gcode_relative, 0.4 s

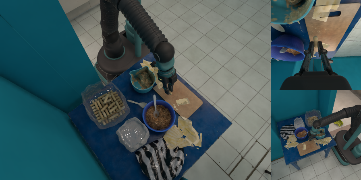R 117 600 75, 1 34 -94, -100 3 0, 12. Camera 422 738 764, -24 -33 -91, -76 65 -4

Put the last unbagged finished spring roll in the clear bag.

G91 G1 X51.1 Y-24.7 Z63.9 A-0.9 B-0.4 C-6.5 S12.0
